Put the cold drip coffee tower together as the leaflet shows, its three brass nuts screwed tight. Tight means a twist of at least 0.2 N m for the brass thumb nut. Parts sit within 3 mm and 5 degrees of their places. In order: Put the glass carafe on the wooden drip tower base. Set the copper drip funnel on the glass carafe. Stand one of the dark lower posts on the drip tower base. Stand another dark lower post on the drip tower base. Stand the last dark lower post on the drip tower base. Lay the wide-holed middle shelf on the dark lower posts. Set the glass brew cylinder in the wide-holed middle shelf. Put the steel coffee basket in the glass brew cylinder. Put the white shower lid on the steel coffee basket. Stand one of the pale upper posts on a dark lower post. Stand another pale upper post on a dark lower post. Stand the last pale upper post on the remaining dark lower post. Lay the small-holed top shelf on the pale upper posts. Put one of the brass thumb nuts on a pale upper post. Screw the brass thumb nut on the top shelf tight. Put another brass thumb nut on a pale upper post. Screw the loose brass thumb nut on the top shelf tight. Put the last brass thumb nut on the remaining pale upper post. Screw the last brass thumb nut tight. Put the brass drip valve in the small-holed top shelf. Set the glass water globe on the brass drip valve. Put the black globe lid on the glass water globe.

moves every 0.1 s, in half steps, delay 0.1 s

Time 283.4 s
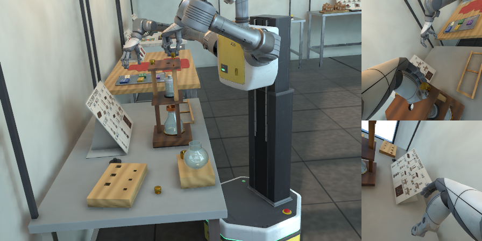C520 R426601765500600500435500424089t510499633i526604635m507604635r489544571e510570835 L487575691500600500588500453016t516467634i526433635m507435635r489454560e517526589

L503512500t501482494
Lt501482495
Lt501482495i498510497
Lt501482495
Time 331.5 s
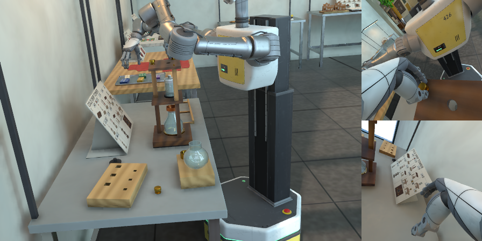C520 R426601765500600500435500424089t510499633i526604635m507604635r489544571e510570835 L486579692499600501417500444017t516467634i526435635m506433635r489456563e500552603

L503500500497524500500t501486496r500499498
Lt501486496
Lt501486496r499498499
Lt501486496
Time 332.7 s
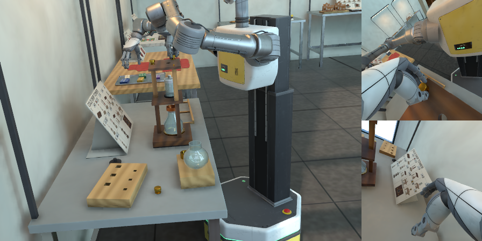C520 R426601765500600500435500424089t510499633i526604635m507604635r489544571e511570836 L486578692500600499468499405022t515470634i526432636m506430636r490454560e507545593

L504498499503398503500t500502500r500501502
L504496499503398503500i500497500m500499500r500501506
L504496499503406503500t500499500r500501506
L504498499503426503500r500501506
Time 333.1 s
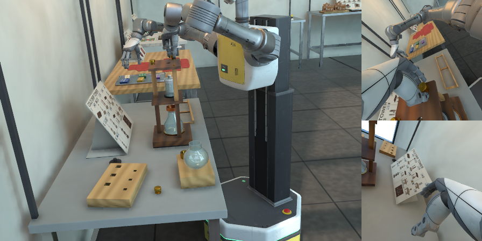C520 R426601765500600500435500424089t510499633i526604635m507604635r489544571e510570836 L487578691501600499541499409029t515472634i526428636m506426636r490455564e520526584

L504498499503450503500r500501505
L501498499501476501500r500501504
Lr500500503
hold
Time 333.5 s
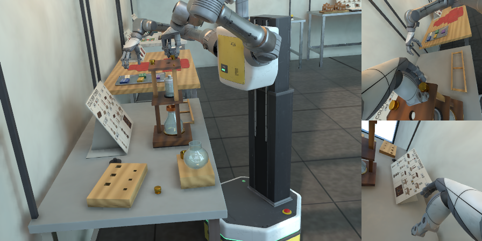C520 R426601765500600500435500424089t510499633i526604635m507604635r489544571e510570835 L487578692500600500567500426029t515472634i526427636m506427636r490457570e525518586

hold
hold
L504498499500488500500t500499500i500502500m500502500
L504500499500480500500t501496500i500506499m500505499
L503500500500484500500t501495500m501506499
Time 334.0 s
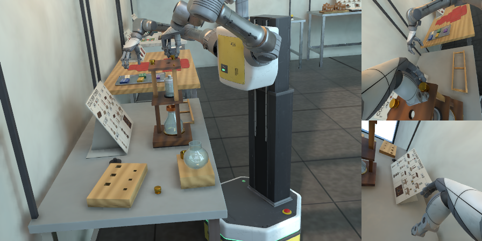C520 R426601765500600500435500424089t510499633i526604635m507604635r489544571e510570835 L487578691500600500571500430027t515471634i526428636m506428636r490456571e525517586

L503498500i500505500m501505500
Lt500499500i500504500m500505500
L504498499500502503500t500498500i499500500m500501500
L504502499499508501500t501492498i499501499m499502498r500500499
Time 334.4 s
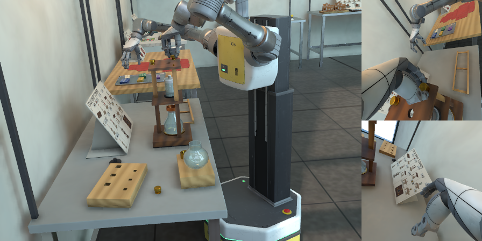C520 R426601765500600500435500424089t510499633i526604635m507604635r489544571e510570835 L486578692500600500574500433020t515469634i526433636m507433636r490456571e525516587

L504506499500518500500t501486496i499503498m500504497r500500497
L503504500500542500500t501486496i499506498m500506497
L501502499500568500500t501487496i499507498m500507498r500500497
L501502499500590500500t501488497r500500497e447610482
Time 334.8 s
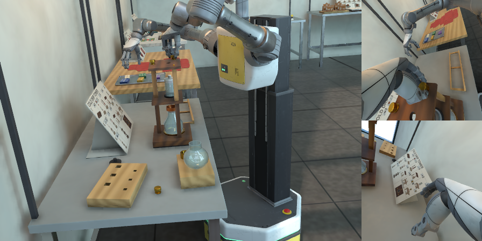C520 R426601765500600500435500424089t510499633i526604635m507604635r489544571e510570835 L487578692499600499557500418018t516466634i525432635m507432635r490456568e524519585

L501502499500602500500t501488497r500500497e425644499
L500504497500610497500t501487497r499500497
L503502500500616497500t500487497r499500497
L504502502499620499500t500487497r500499497
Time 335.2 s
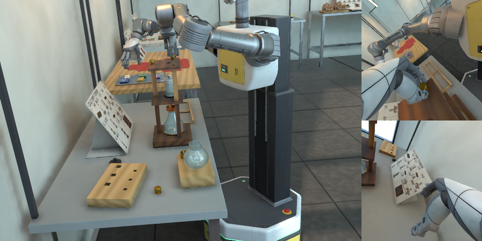C520 R426601765500600500435500424089t510499633i526604635m507604635r489544571e510570835 L486579691499600500485500401018t516467634i525433635m507433635r489456565e512542585

L504502502499620499500t500487496r500499497
L504502502499608499500t500487496e453516599
L503502500499590499500t500487496r500499498
L504502499499558499500t500487496r500498499e478498562
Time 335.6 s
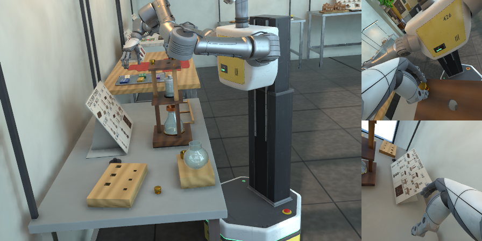C520 R426601765500600500435500424089t510499633i526604635m507604635r489544571e510570835 L486579692499600501417500444018t516467634i525433635m507433635r489455561e500552603

L504502499497524500500t500487497
L504502499497506500500t500487497
Lt500487496
L503502500499498499500t500489497i499505499m500505498
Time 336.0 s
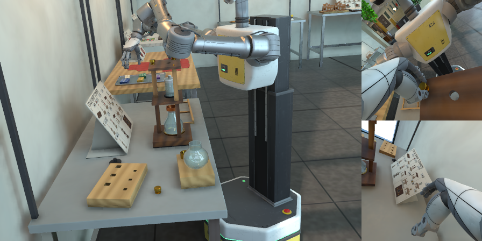C520 R426601765500600500435500424089t510499633i526604635m507604635r489544571e510570835 L487579692500600501408500460018t516467634i525433635m507433635r489453560e498552610

L503500500500482500500t500495499i500502500m500502500
L503496500500462500500t500501500i500499500m500499500
L504496496500436500500
L504498496500412500500e536476422
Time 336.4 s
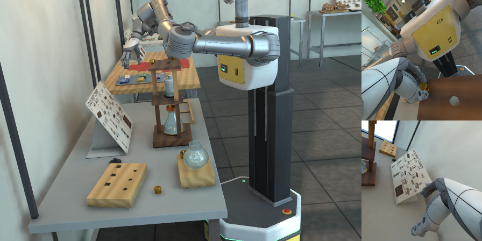C520 R426601765500600500435500424089t510499633i526604635m507604635r489544571e510570835 L486578692500600500418500443020t515469634i526432635m507432635r489453560e499551607

L506498497501400501500t500500499i500499500m500499500
L504496499501398501500t500502500i500497500m500497500
L503496500501398501500t499503500i500496500m500496500e560436432
L503498500501400501500i500498500m500497500
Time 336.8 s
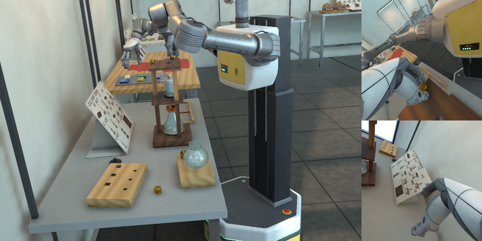C520 R426601765500600500435500424089t510499633i526604635m507604635r489544571e510570836 L486578692500600498478499403024t515470634i525430635m507430635r489453560e508544591

L504498499503400503500i500499500m500498500r500502505
L504498499503400503500i500499500r500501506
L506496497503416503500r500501506
L504496499503438503500r500501505
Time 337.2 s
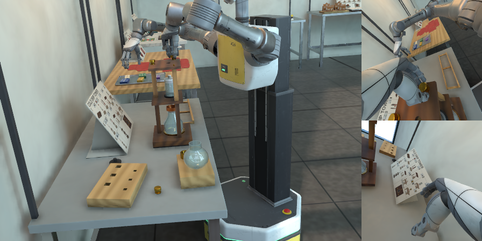C520 R426601765500600500435500424089t510499633i526604635m507604635r489544571e510570836 L487578692501600499549499413028t515472634i525428635m507427635r489455565e521525584

L501498499503464503500r500502504
L501500499501486501500r500501504
hold
Lr500500501
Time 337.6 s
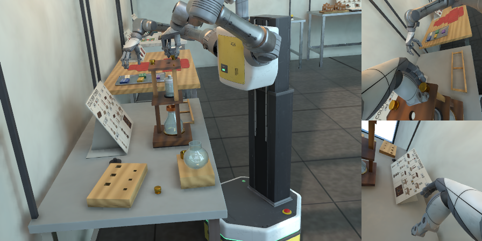C520 R426601765500600500435500424089t510499633i526604635m507604635r489544571e510570835 L486578692500600500567500426029t515472634i525427635m507427635r489456571e524519586

hold
hold
L503498500500488500500t500497500i500501500m500502500
L503498500500480500500t501495500i500503500m500505500
L504498499500484500500t501495500
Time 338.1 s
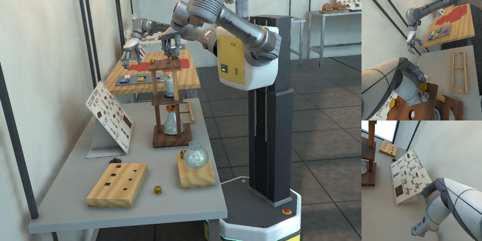C520 R426601765500600500435500424089t510499633i526604635m507604635r489544571e510570835 L486578692500600500571500430027t515471634i525428635m507428635r489456571e524518586

Lt501496500i500504500m500505500
Lt500501500i500504500m500502500
L503500500499502501500t500501500m500499500e500496503
L503502500499508501500i500504501m500499500
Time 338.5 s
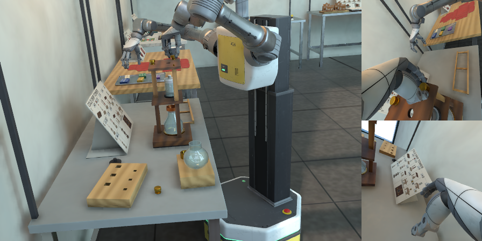C520 R426601765500600500435500424089t510499633i526604635m507604635r489544571e510570835 L487578692500600500574500433021t515469634i526432635m507432636r489456571e524517587

L504506499500518500500t501493499i499500500m500503499
L503504497500542500500t501488497i499502499m500506498r500500497
L503502497500568500500t501489497e481550480
L501500499501590499500t501490497i500504498r500500497e448610483
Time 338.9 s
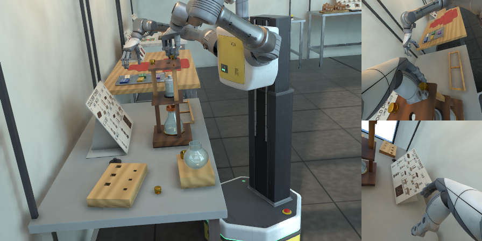C520 R426601765500600500435500424089t510499633i526604635m507604635r489544571e510570835 L487579692500600499557499418019t516467634i525432635m507432635r489456570e524519585

L500500500501602499500t501489497i500505498m500507498r500500497e428638502
L500500500501610499500t501487496i499506498r500500497
L503500500500616500500t501487496m500508497r500500497
L504500502499620499500t501487496r500499497
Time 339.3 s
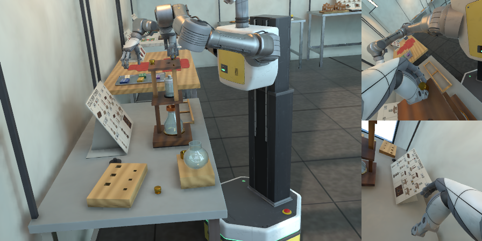C520 R426601765500600500435500424089t510499633i526604635m507604635r489544571e510570835 L486579691499600500484500401018t516466634i525433635m507432635r489456566e512542585

L504498502499618499500t501487497r500499497
L504498502499606499500t501487496r500499497e455514598
L504500502499590499500t501487496r500499497
L506498500497558500500t501487496
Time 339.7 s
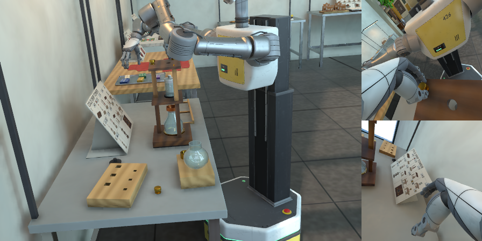C520 R426601765500600500435500424089t510499633i526604635m507604635r489544571e510570835 L486579692499600501417500444018t516467634i525433635m507432635r489455562e500553603

L504498499497524500500t501487496r500499499
Lt501487496r500499499e497492514
Lt500491498i500503499m499506498
Lt500491498
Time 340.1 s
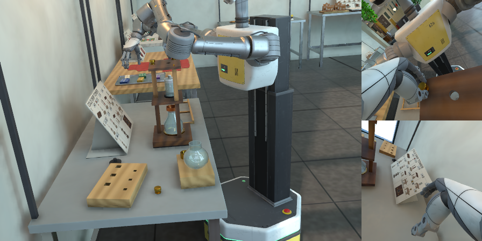C520 R426601765500600500435500424089t510499633i526604635m507604635r489544571e510570835 L487579692500600500408500460018t516467634i525433635m507432635r489454560e498552611

L503498500500498500500t500492498m500505498
L503496500500482500500t500497499i500501500m500502499
L504494499500462500500t500500499i499500500m501500500
L504494496500436500500t500500499i500499500m500499500
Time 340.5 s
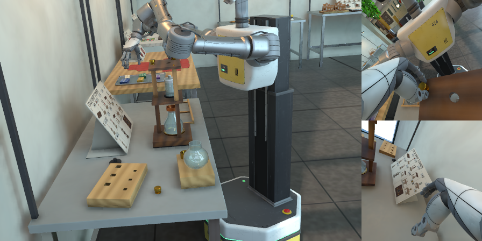C520 R426601765500600500435500424089t510499633i526604635m507604635r489544571e510570835 L486579692500600500413500451020t516468634i526433635m507431635r489454560e498552610

L503494497500412500500t500500499i500499500e536474422
L504496499501402501500t500500501i500499500m500499500
L504498499501398501500t500502501i500497500m500498500
L504498499501398501500t500502500m500497500e560438432
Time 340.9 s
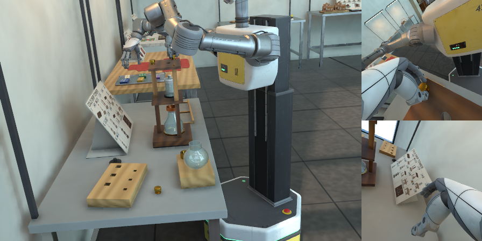C520 R426601765500600500435500424089t510499633i526604635m507604635r489544571e510570835 L486578692500600499459499409022t515469634i525431635m507430635r489454560e505546595

L504498499503400503500i500498500r500500501
L504498499503400503500t500501500i500499500m500498500r500502505
L504498499503400503500i500499501
L506498500503416503500r500501506
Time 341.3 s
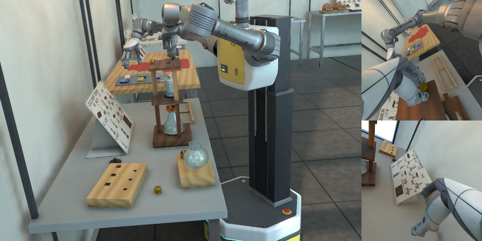C520 R426601765500600500435500424089t510499633i526604635m507604635r489544571e510570836 L486578692501600499533498406027t515471634i525429635m507427636r489455563e518530584

L506498500503438503500i500499500r500501506
L501498499501464501500t500501500r500501506
L501498499501486501500
Li500499500
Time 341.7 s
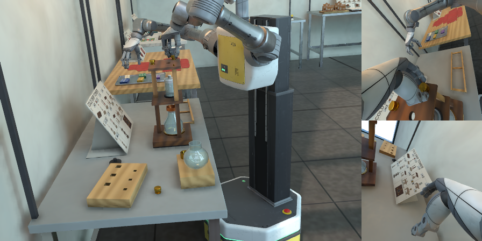C520 R426601765500600500435500424089t510499633i526604635m507604635r489544571e510570835 L487578692500600500567500426028t515472634i525428635m507427636r489456570e524519586

hold
hold
hold
L503498500500490500500t500498500i500502500m500503500
L501498499500480500500t501496500i500504500m500506500
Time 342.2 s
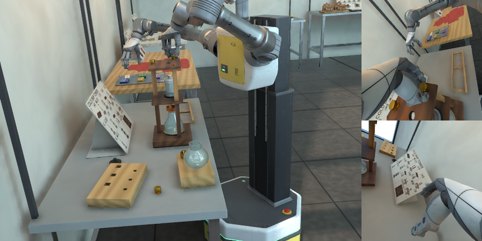C520 R426601765500600500435500424089t510499633i526604635m507604635r489544571e510570835 L487578692500600500567500426029t515472634i525427635m507427636r489456571e524519586

L504498499500486500500t501496500i500504500
L504500499t501496500i500504500m500506500
Lt501497500i500504500m500501499
Lt500501500i500505500
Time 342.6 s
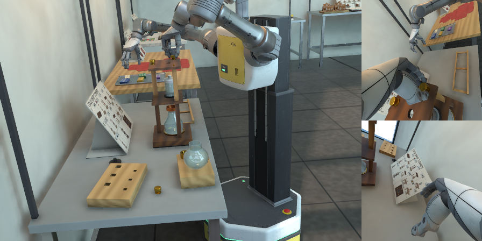C520 R426601765500600500435500424089t510499633i526604635m507604635r489544571e510570835 L487578692500600500574500433020t515469634i525432635m507432636r489456571e524518587

L504502499500506500500t500499500i501500500m500502499e499500501
L504504499500516500500t500494499i500502499m499505499e499506496
L504504499500542500500t501488497i499503498m499506498r500500497
L501504499500570500500t501488497i499504499e479552481
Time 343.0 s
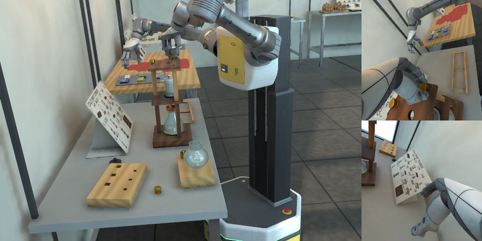C520 R426601765500600500435500424089t510499633i526604635m507604635r489544571e510570835 L487579692500600500567500426019t515468634i526433635m507433635r489456571e524518586

L500502500500590500500t501488497i499505499m500506498r500500497e445612483
L501502499500602500500t501486496i499506498m500507498r500500497e428638502
L501502499501610499500t501486496r500500497
L503502500500616497500t501486496r500500497
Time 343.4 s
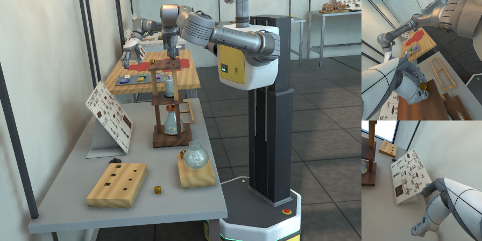C520 R426601765500600500435500424089t510499633i526604635m507604635r489544571e510570835 L486579691499600500505500400018t516467634i526433635m506433635r489456567e515537584

L504502502499618499500t501487496r500499497
L504500502499618499500t501487497r500499497
L503500500499608499500t501487497r500499497e455518598
L503500500499592499500t501487496
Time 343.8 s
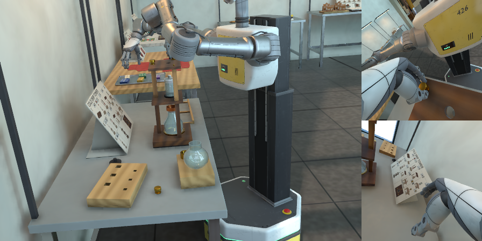C520 R426601765500600500435500424089t510499633i526604635m507604635r489544571e511570836 L486579692499600501428500431018t516467634i526433635m506434635r489455563e502552599

L506500500499558499500t500487496r500499498e480496560
L504500499497524500500t500487496
L503500497t500487496r500498499
Lt500487496
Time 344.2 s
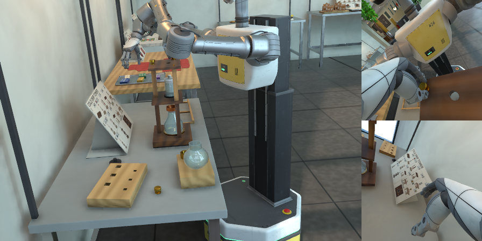C520 R426601765500600500435500424089t510499633i526604635m507604635r489544571e510570835 L486579692500600500409500459017t516467634i526433635m506434635r489454560e498552610

Lt500489497i499505499m500506498
L503498500500482500500t500495499i500502499m500502499r500501500
L503494500500456500500t500501500i500499500m500499500
L503494497500426500500
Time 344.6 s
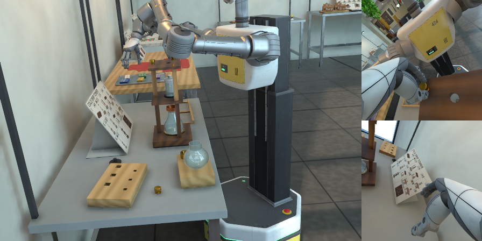C520 R426601765500600500435500424089t510499633i526604635m507604635r489544571e510570835 L486579692500600500413500451019t516468634i526433635m506433635r489454560e498552609

L504496496500402500500i500499500e542472413
L506498497501406501500t500501500i500499500m500499500
L504496499503428503500t500502500i500498500m500497500
L503496500503458500500t500503500i500497500m500496500
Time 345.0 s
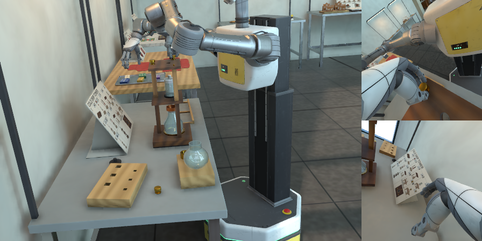C520 R426601765500600500435500424089t510499633i526604635m507604635r489544571e510570835 L487578692500600499459499409022t515470634i526431635m506432635r489454560e506546594

L503498500m500497500r500500501
Lt500501500i500498500m500497500r500502505
L501500499501500501500r500503507
Li500499500r500502507
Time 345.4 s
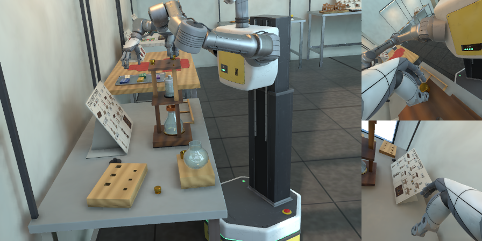C520 R426601765500600500435500424089t510499633i526604635m507604635r489544571e510570835 L486578692500600500471500404028t515472634i526428635m506428635r489456563e509544590

Lt500499500m501501500r500500507
L506498497500492500500t501495500i500503500m501505500
L506498497500480500500m500505500
L506498497500482500500t501496500m500505500
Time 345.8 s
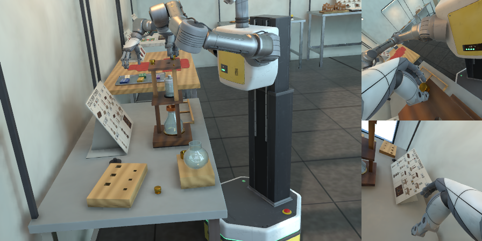C520 R426601765500600500435500424089t510499633i526604635m507604635r489544571e510570835 L486578692500600500475500403024t515470634i526429635m507430635r489456571e509544589

Lt500501500i500503500m500505500
Li500503501m500501500
Li500503501
Li500504500m500499499
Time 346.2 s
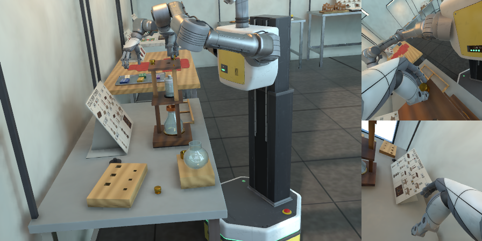C520 R426601765500600500435500424089t510499633i526604635m507604635r489544571e510570835 L487578692500600500481500402021t515470634i526433636m507432636r489456572e511542588

Li500506500
L504502499500506500500t500496499i499503499m500503499
L503504500500514500500t501486497i498507498m499507498r500500497
L501504499501534501500t502482495i498508496m499509497e481520521
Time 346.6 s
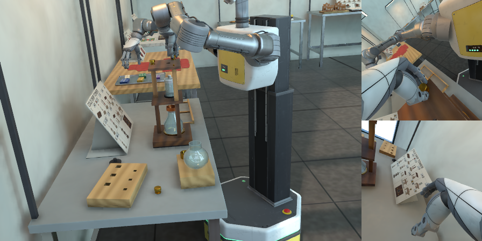C520 R426601765500600500435500424089t510499633i526604635m507604635r489544571e510570835 L487578692500600500478500403019t515470634i526436636m507433635r489456571e510543588

L501502499500556500500t502480494i498509496m500509496r500500497
L501502499499578501500t502478493i498511496m500510496r500500497
L501502501499592501500t502476492i498513495m500512495r500500497
L501502501499590499500t502474491i498514495m499513495r500500497e459520588
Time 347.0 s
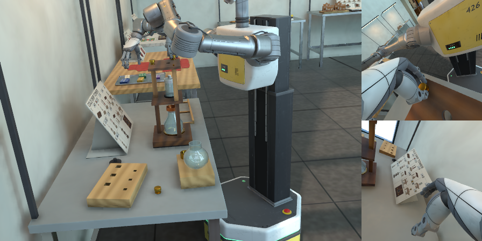C520 R426601765500600500435500424089t510499633i526604635m507604635r489544571e510570835 L487579691499600501437500422017t516467634i525435635m507434635r489456567e504549596

L503502500499578499500t502474491r500499497
L504502499499550499500t501475491r500499497
L504502499497522500500t501475491m501513494r500499497
Lt501475491r500499497
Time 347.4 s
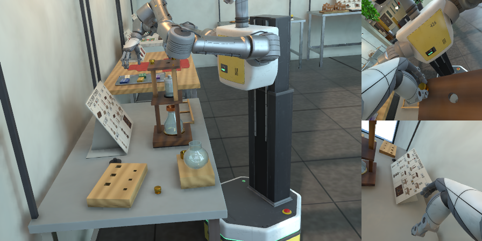C520 R426601765500600500435500424089t510499633i526604635m507604635r489544571e510570835 L487579691500600501409501458015t516466634i526436635m505434635r489455563e498552609

Lt501475491
L503500500500500500500t501479492i498511496m500511495
L501498501500488500500t500491497i499505498m500505498
L503496500500472500500t500501500i500499500m499500500r500501501
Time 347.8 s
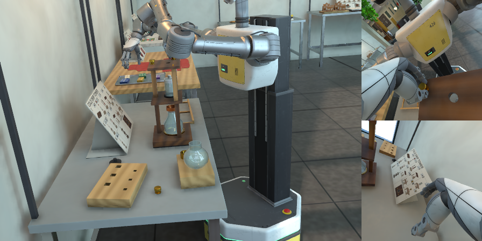C520 R426601765500600500435500424089t510499633i526604635m507604635r489544571e510570835 L487579692500600500410500457016t516467634i526436635m506434635r489454561e498552610

L504496499500450500500m500499500
L504496499501432501500i500499500e527480439
L503496497501436501500t500499500i500499500m500499500
L503496497501450501500t500501500i500498500m500498500
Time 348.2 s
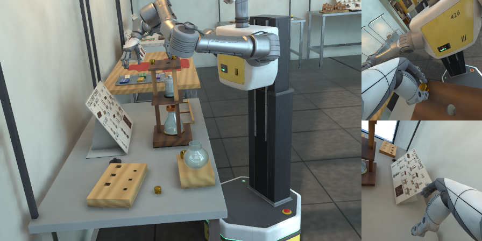C520 R426601765500600500435500424089t510499633i526604635m507604635r489544571e510570835 L487578692500600499433500425020t515469634i526434635m505432635r489455562e502549601

L503498500503470500500t500503500i500496500m500496500
hold
Li500497500r500500501
Li500497500m501499500r500501505
